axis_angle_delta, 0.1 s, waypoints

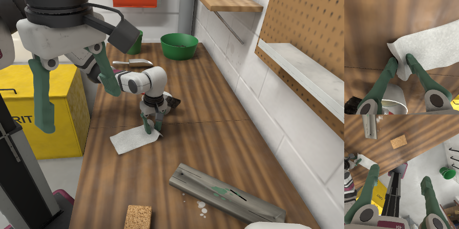R 525 42 390, 0 0 -100, 0 -100 0, 100. L 367 385 17, -1 -2 -100, -38 -92 2, 22. Camera 788 -106 594, -44 65 -62, 80 60 5

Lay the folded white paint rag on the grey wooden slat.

right position: 0.1 0.0 0.0
left position: -0.3 -0.7 -0.4; rotation: 0.40 0.45 0.80 0.5; gripper: 1.2
